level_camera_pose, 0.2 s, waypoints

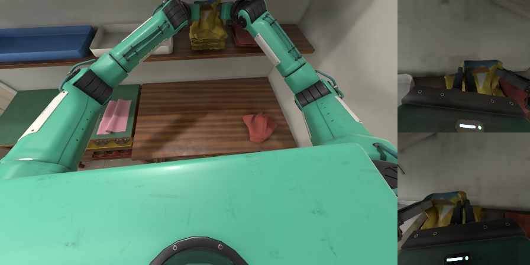R 95 283 764, -45 24 86, 89 9 44, 7. L -21 282 755, 30 23 92, 95 -10 -29, 7. Base. Camera 1526, 0 90 44, 100 0 0
R524571441455524586589509544007 L495571439530523592595490471007 B500500500

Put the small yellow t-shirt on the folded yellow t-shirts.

R524573445456529585590512542007 L494573442531529591595488472006
